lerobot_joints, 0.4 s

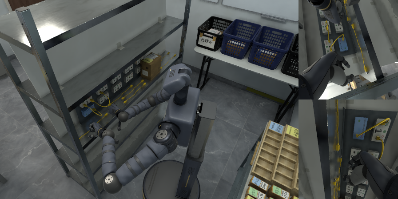R joints 40 11 -63 98 -29 -114 19, 538 -136 73, 11 -82 -56, 99 7 9, 13, tips 15 27 124, 15 67 125, 6 44 74, -10 40 66, -22 39 59. L joints 64 54 -81 118 16 -44 -2, 593 162 119, 78 26 -57, -33 95 -1, 13, tips 15 -27 124, 15 -67 126, 6 -44 74, -10 -40 66, -21 -39 60. Torso joints 755. Base. Camera -26 844 1266, 21 -68 -70, -95 -30 1
{"right_j1.pos": 40.2, "right_j2.pos": 10.9, "right_j3.pos": -63.3, "right_j4.pos": 98.4, "right_j5.pos": -29.3, "right_j6.pos": -114.2, "right_j7.pos": 19.0, "right_grip.pos": 14, "right_thumb_x.pos": 14.7, "right_thumb_y.pos": 27.2, "right_thumb_z.pos": 124.1, "right_index_x.pos": 14.9, "right_index_y.pos": 66.8, "right_index_z.pos": 125.5, "right_middle_x.pos": 6.3, "right_middle_y.pos": 43.6, "right_middle_z.pos": 74.0, "right_ring_x.pos": -9.7, "right_ring_y.pos": 40.2, "right_ring_z.pos": 66.1, "right_little_x.pos": -21.6, "right_little_y.pos": 39.5, "right_little_z.pos": 59.2, "left_j1.pos": 63.5, "left_j2.pos": 53.7, "left_j3.pos": -80.8, "left_j4.pos": 117.6, "left_j5.pos": 16.4, "left_j6.pos": -44.4, "left_j7.pos": -1.7, "left_grip.pos": 14, "left_thumb_x.pos": 15.3, "left_thumb_y.pos": -27.0, "left_thumb_z.pos": 124.4, "left_index_x.pos": 15.2, "left_index_y.pos": -66.7, "left_index_z.pos": 125.7, "left_middle_x.pos": 6.3, "left_middle_y.pos": -43.5, "left_middle_z.pos": 74.0, "left_ring_x.pos": -9.6, "left_ring_y.pos": -40.2, "left_ring_z.pos": 66.2, "left_little_x.pos": -20.9, "left_little_y.pos": -38.7, "left_little_z.pos": 59.9, "t1.pos": 755.2, "forward.pos": 0.0, "left.pos": 0.0, "turn_left.pos": 0.0}

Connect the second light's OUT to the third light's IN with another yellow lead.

{"right_j1.pos": 48.2, "right_j2.pos": -3.4, "right_j3.pos": -60.1, "right_j4.pos": 65.3, "right_j5.pos": -28.2, "right_j6.pos": -111.6, "right_j7.pos": 30.8, "right_grip.pos": 13, "right_thumb_x.pos": 14.8, "right_thumb_y.pos": 27.1, "right_thumb_z.pos": 124.2, "right_index_x.pos": 14.7, "right_index_y.pos": 66.4, "right_index_z.pos": 125.4, "right_middle_x.pos": 5.9, "right_middle_y.pos": 43.2, "right_middle_z.pos": 73.8, "right_ring_x.pos": -9.8, "right_ring_y.pos": 40.0, "right_ring_z.pos": 65.6, "right_little_x.pos": -21.5, "right_little_y.pos": 39.0, "right_little_z.pos": 59.2, "left_j1.pos": 58.3, "left_j2.pos": 56.4, "left_j3.pos": -79.7, "left_j4.pos": 116.7, "left_j5.pos": 10.2, "left_j6.pos": -44.1, "left_j7.pos": 2.5, "left_grip.pos": 14, "left_thumb_x.pos": 15.2, "left_thumb_y.pos": -27.1, "left_thumb_z.pos": 124.4, "left_index_x.pos": 15.2, "left_index_y.pos": -66.7, "left_index_z.pos": 125.6, "left_middle_x.pos": 6.6, "left_middle_y.pos": -43.8, "left_middle_z.pos": 73.6, "left_ring_x.pos": -9.7, "left_ring_y.pos": -40.4, "left_ring_z.pos": 65.5, "left_little_x.pos": -20.6, "left_little_y.pos": -38.6, "left_little_z.pos": 59.9, "t1.pos": 754.6, "forward.pos": 0.1, "left.pos": 0.0, "turn_left.pos": 0.0}
